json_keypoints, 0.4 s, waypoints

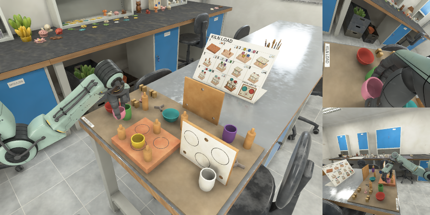R 514 30 123, 2 -4 -100, 60 80 -2, 44, tips 19 23 149, 31 87 150, 8 86 150, -13 49 71. Base. Camera 215 -606 645, 51 61 -60, 77 -64 0
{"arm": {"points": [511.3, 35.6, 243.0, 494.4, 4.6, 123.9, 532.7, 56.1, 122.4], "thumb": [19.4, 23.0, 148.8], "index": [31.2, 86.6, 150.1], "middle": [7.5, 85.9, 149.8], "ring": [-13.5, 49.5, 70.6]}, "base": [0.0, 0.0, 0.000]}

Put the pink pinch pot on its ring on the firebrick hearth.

{"arm": {"points": [548.0, -17.8, 245.2, 533.1, -38.1, 125.3, 572.9, -9.1, 125.6], "thumb": [20.4, 32.8, 147.7], "index": [30.6, 80.4, 149.0], "middle": [8.0, 82.8, 149.0], "ring": [-13.5, 51.3, 67.9]}, "base": [0.1, 0.0, 0.000]}
